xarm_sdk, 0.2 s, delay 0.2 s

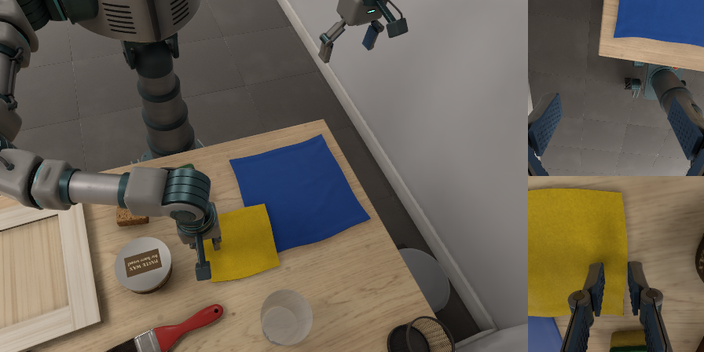R 538 -59 35, 3 9 -100, -22 -97 -9, 23. L 361 327 268, 0 0 -100, 0 -100 0, 96. Base. Camera 806 -123 741, -44 30 -85, 45 89 8
right.set_servo_cartesian([538.0, -59.0, 35.1, -174.9, -0.3, -12.7])
right.set_gripper_position(200)
left.set_servo_cartesian([361.4, 327.4, 268.1, 179.9, 0.1, 0.1])
left.set_gripper_position(850)
base.move(0.0, 0.0, 0.0)

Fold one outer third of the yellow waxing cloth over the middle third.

right.set_servo_cartesian([537.3, -60.2, 31.7, -174.9, -0.3, -12.7])
left.set_servo_cartesian([361.4, 327.3, 268.1, 179.9, 0.1, 0.1])
